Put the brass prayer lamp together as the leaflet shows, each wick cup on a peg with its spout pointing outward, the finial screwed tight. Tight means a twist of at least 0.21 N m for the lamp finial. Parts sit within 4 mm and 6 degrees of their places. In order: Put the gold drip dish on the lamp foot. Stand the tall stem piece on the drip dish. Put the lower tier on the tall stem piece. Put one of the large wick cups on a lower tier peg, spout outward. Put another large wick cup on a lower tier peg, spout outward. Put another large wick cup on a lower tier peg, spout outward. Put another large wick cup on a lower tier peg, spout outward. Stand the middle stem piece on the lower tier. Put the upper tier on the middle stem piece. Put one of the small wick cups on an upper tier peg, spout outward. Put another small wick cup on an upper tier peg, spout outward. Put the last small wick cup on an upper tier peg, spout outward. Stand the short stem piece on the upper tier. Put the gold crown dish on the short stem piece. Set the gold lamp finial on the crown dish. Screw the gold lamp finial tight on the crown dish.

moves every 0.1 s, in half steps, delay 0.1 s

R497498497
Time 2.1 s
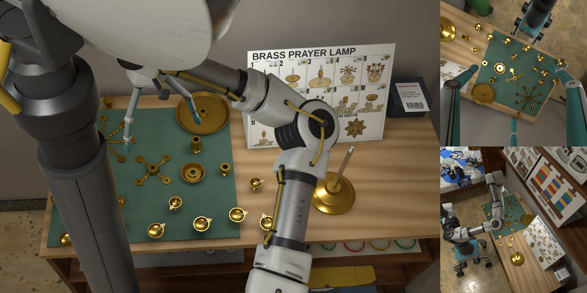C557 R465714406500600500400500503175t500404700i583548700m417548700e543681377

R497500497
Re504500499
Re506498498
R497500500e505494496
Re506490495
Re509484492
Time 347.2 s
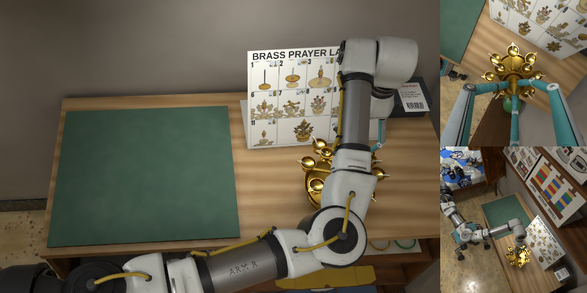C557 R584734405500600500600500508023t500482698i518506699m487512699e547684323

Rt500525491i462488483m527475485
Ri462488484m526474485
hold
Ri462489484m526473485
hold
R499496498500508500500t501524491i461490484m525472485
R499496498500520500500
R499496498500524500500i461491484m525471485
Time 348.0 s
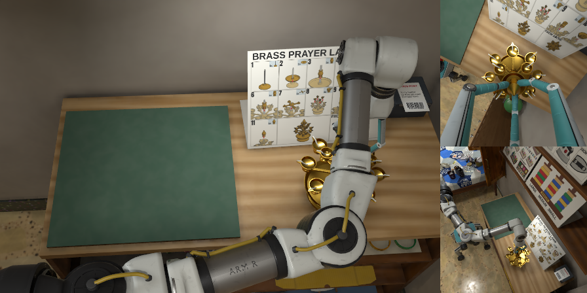C557 R584734405500600500600500506023t500482698i517506699m487512699e547684323

Rt501524491i460492483
Rt501524491i460493483m524470484
hold
Rt501524491i460495484m525468484
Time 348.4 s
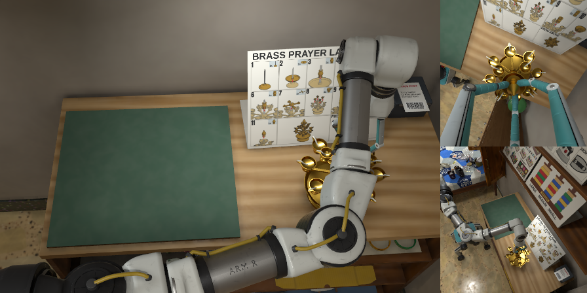C557 R584734406500600500600500497023t500482698i516505698m486512699e547684324

hold
Rt501524492i460496484m525466484
hold
R498498494500504500500t501524491i460497484m524465483
R498498494500512500500
R496498495500520500500
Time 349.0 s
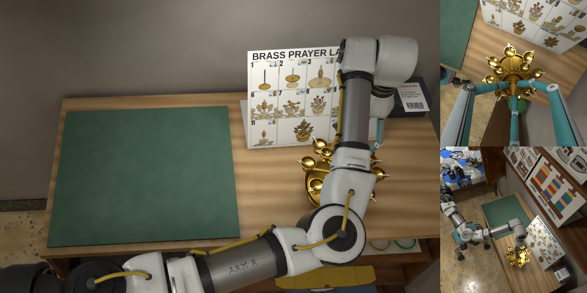C557 R584734406500600499600500496023t500482698i514508698m485512699e547684324

R496498495500520500500t501525491m523464483
hold
hold
Rt501524491i461495484m522462483
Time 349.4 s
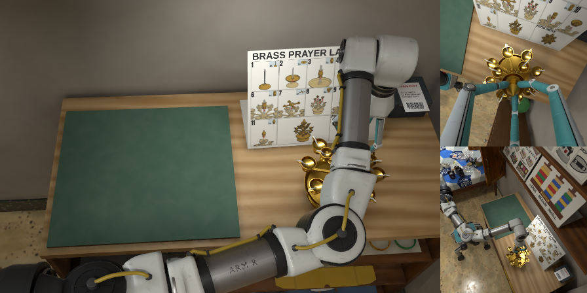C557 R584734406500600500599500488023t500482698i514508698m486512699e547684324

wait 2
R495496494t501513496i482495494m514483493
Rt500501500i500500501m501500500
Rt500499500i501501500m499500500
R496494495t500499500m497500500
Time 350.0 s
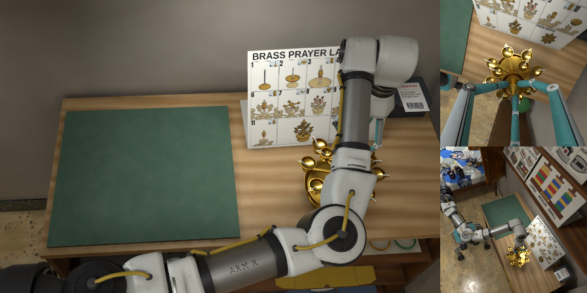C557 R584734406500600499599500488025t500480698i517508699m486514699e547684324

R497488497t500498500i500501499
R497476497t500498500i500502499m497501500
R497454497t500493500i506505500m493502500
R495436497i508506500m493501500
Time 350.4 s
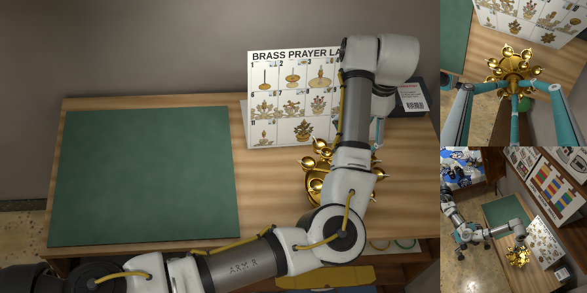C557 R584732405500600499599500487031t500478698i518510699m482514699e547684324

R485428497t500496501i506504501e492482522
R472430497t500499501i502501501
R443436497
R418444497e505486491
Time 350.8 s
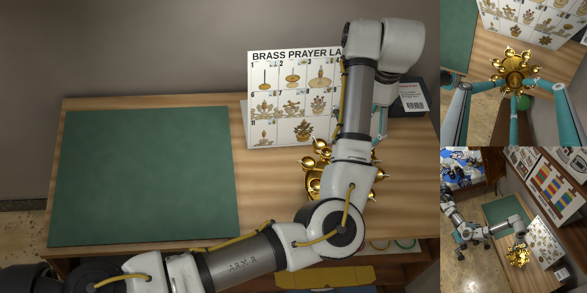C557 R582722405500600500599500487044t500472699i525514700m476515699e546682326

R402456497
R401466495
R417476496
R435484496
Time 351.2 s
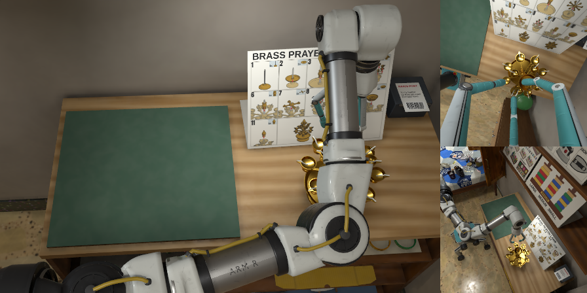C557 R568715405501600500599499487043t500472699i525514700m476515699e547680324

R455488498
R469492497
R480494498
Re501490494
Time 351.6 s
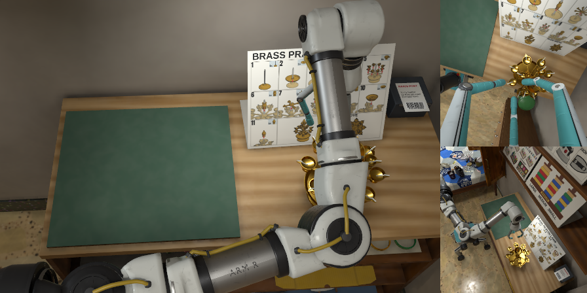C557 R561714405500600499599500487043t500472699i525514700m476515699e547679322

hold
hold
hold
hold
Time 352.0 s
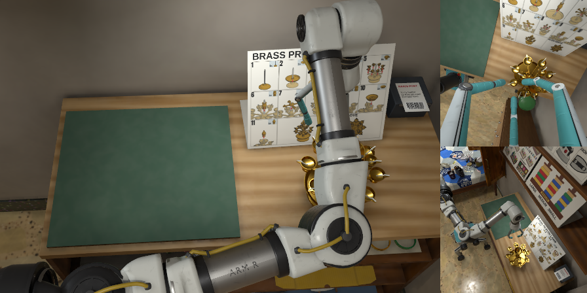C557 R560713405500600499599500487043t500472699i525514700m476515699e547678322

hold
hold
hold
hold
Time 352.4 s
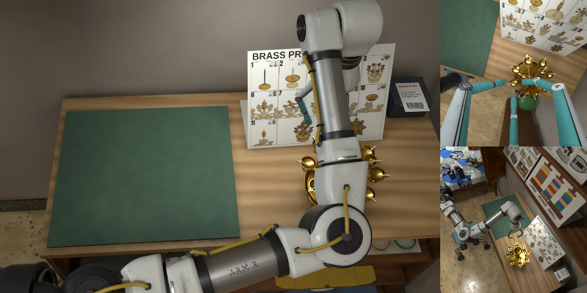C557 R560713405500600499599500487043t500472699i525514700m476515699e547678322

hold
hold
hold
hold
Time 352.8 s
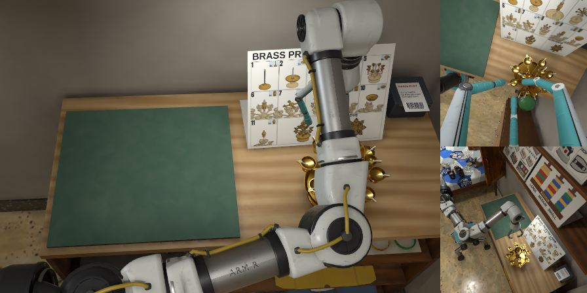C557 R560713405500600499599500487043t500472699i525514700m476515699e547678322

done
